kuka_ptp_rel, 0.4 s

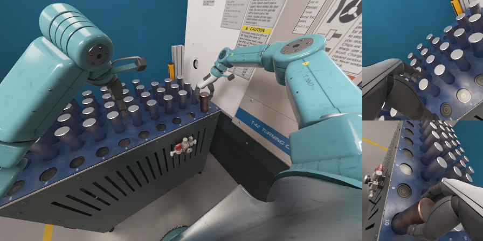R joints -63 129 40 55 -29 62 103, 550 -451 1028, -5 -12 -99, 53 84 -13, 42, tips 16 18 125, 24 75 125, 5 75 126. L joints 85 -3 -54 90 36 -115 64, 506 -40 1171, 0 0 -100, -100 0 0, 96, tips 15 12 123, 21 -106 124, 4 -106 125. Torso joints 348. Camera 126 -44 1408, 62 -37 -69, -52 -86 0

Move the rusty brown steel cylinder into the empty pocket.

R: PTP_REL {A1 -0.32, A2 0.23, A3 -0.04, A4 0.18, A5 0.20, A6 -0.54, A7 0.05}
R: GRIP(27.3)
L: PTP_REL {A1 0.03, A2 -0.06, A3 0.00, A4 0.01, A5 -0.01, A6 -0.06, A7 0.03}
